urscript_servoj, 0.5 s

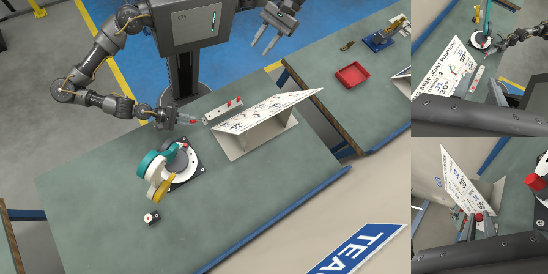R joints 41 62 -62 128 -12 -2 113, 472 -142 111, 43 88 -21, 51 -42 -75, 17. L joints 132 39 -77 115 -70 34 124, 429 111 424, 23 -54 -81, -91 -41 1, 40. Torso joints 688. Base. Camera 843 -278 965, -31 18 -93, 35 93 7
servoj([0.7196, 1.0852, -1.0776, 2.2387, -0.2162, -0.0376, 1.9765]) # right
rq_move(216) # right
servoj([2.3110, 0.6836, -1.3512, 2.0150, -1.2237, 0.5973, 2.1601]) # left
rq_move(163) # left
set_torso([0.688])
set_base([0.000, 0.000, 0.0000])

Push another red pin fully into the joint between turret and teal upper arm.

servoj([0.1643, 1.2461, -1.0010, 2.2740, 0.6220, -0.0746, 1.8246]) # right
rq_move(255) # right
set_base([0.000, 0.000, 0.0004])
